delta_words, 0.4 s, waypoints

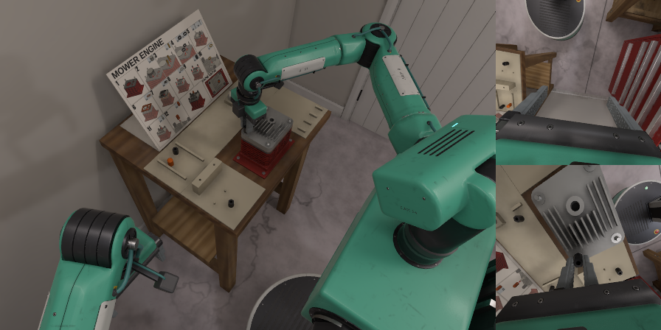R 31 814 683, 0 100 0, 59 0 -80, 16. L -174 642 169, 0 100 0, -58 0 -82, 110. Base. Camera 971, 4 83 55, 100 -4 0

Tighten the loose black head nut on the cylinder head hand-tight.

R right 1 away 1 ccw 30 open 15 L right 0 tipaway 0 B500500500
